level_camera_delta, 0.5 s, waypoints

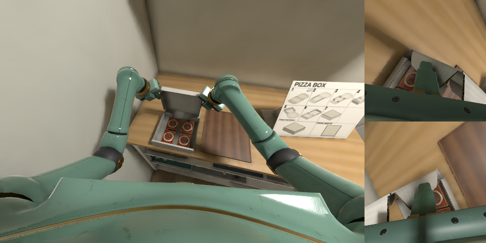R 111 457 402, -16 87 46, 82 38 -43, 0. L -122 457 456, 34 84 42, 89 -43 15, 0. Base. Camera 1513, 0 83 55, 100 0 0

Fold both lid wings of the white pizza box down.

R498500495500500501500 L500500496500500499501
